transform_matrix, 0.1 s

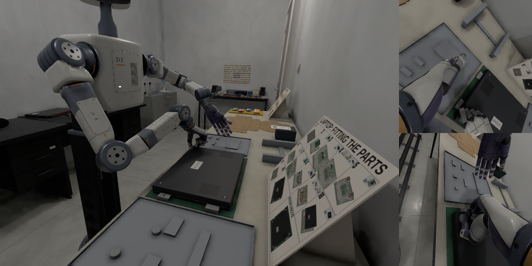R 384 151 20, 2 1 -100, 49 87 2, 9, tips 14 30 107, 18 62 108, 6 45 70, -9 41 62, -21 41 56. L 466 256 110, 30 -81 -50, -54 -58 61, 30, tips 56 -104 74, 27 -143 97, 4 -154 102, -18 -145 97, -40 -123 85. Base. Camera 688 -689 380, -31 90 -30, 94 33 3
right matrix: -0.870 0.492 0.015 0.384 0.493 0.870 0.014 0.151 -0.006 0.020 -1.000 0.020; gripper: 0.009; thumb: 0.014 0.030 0.107; index: 0.018 0.062 0.108; middle: 0.006 0.045 0.070; ring: -0.009 0.041 0.062; little: -0.021 0.041 0.056
left matrix: 0.790 -0.536 0.297 0.466 -0.088 -0.579 -0.810 0.256 0.607 0.614 -0.505 0.110; gripper: 0.030; thumb: 0.056 -0.104 0.074; index: 0.027 -0.143 0.097; middle: 0.004 -0.154 0.102; ring: -0.018 -0.145 0.097; little: -0.040 -0.123 0.085
base: 0.000 0.000 0.000

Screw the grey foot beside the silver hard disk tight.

right matrix: -0.870 0.493 0.013 0.380 0.493 0.870 0.016 0.154 -0.003 0.020 -1.000 0.019; gripper: 0.015; thumb: 0.020 0.026 0.106; index: 0.017 0.068 0.108
left matrix: 0.790 -0.537 0.298 0.465 -0.087 -0.579 -0.811 0.256 0.607 0.614 -0.504 0.110; gripper: 0.029; thumb: 0.057 -0.104 0.074; middle: 0.004 -0.153 0.103; ring: -0.018 -0.145 0.098; little: -0.040 -0.122 0.085
